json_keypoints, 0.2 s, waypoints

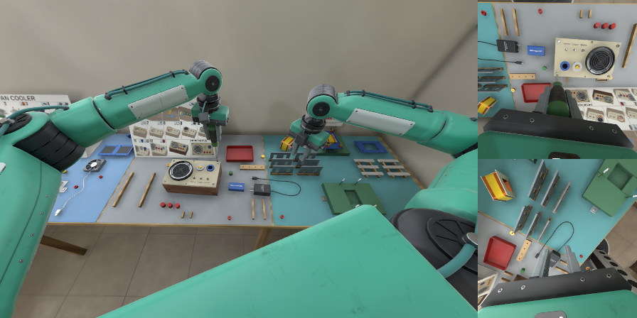R 424 -373 188, -1 0 -100, -94 -34 0, 30. L 580 -96 230, 1 1 -100, 52 86 2, 29. Base. Head -20 49. Camera 129 -30 617, 62 -23 -75, -34 -94 0
{"right": {"points": [424.9, -373.8, 307.8, 447.8, -364.9, 187.8, 400.8, -381.9, 187.9]}, "left": {"points": [578.7, -97.6, 349.9, 592.2, -75.1, 230.3, 567.0, -116.9, 229.5]}, "base": [0.0, 0.0, 0.000], "head": [-0.351, 0.849]}

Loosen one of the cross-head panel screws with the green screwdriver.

{"right": {"points": [424.8, -373.8, 307.9, 447.7, -364.9, 187.9, 400.7, -381.9, 188.0]}, "left": {"points": [577.9, -98.0, 348.4, 584.0, -87.8, 228.6, 573.7, -104.9, 228.2]}, "base": [0.0, -0.3, 0.000], "head": [-0.352, 0.849]}
